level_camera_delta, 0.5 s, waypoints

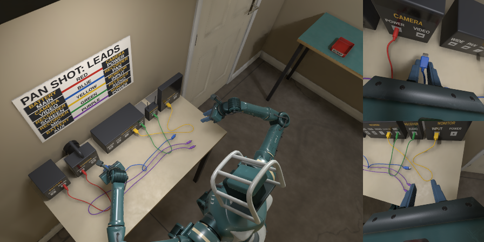R 247 1153 791, -57 81 15, 33 6 94, 38. L -245 1243 501, -40 79 48, 70 -8 71, 19. Base. Camera 1316, 9 83 55, 99 -10 0

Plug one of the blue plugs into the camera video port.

R516502512508494502500 L450527520493496506481 B500500500
